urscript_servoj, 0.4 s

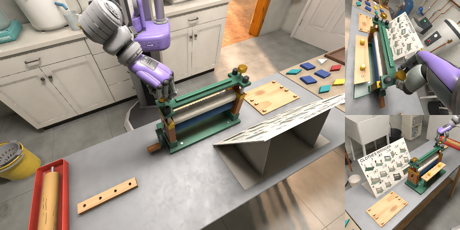R joints -9 100 103 33 -82 -62, 641 197 270, 0 0 -100, 33 95 0, 24, tips 14 27 121, 25 65 123, 6 66 122, -8 30 72, -16 30 62. Torso joints 654. Base. Camera 991 240 586, -65 -4 -76, 2 100 -7
servoj([-0.1488, 1.7388, 0.103, 0.5717, -1.4307, -1.0806])
rq_move(190)
set_thumb([0.014, 0.027, 0.121])
set_index([0.025, 0.065, 0.123])
set_middle([0.006, 0.066, 0.122])
set_ring([-0.008, 0.030, 0.072])
set_little([-0.016, 0.030, 0.062])
set_torso([0.654])
set_base([0.000, 0.000, 0.0000])

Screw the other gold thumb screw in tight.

servoj([-0.1804, 1.7500, 0.074, 0.4384, -1.2747, -0.7708])
rq_move(230)
set_thumb([0.019, 0.055, 0.109])
set_index([0.022, 0.050, 0.118])
set_middle([0.005, 0.051, 0.116])
set_ring([-0.008, 0.028, 0.065])
set_little([-0.016, 0.030, 0.058])
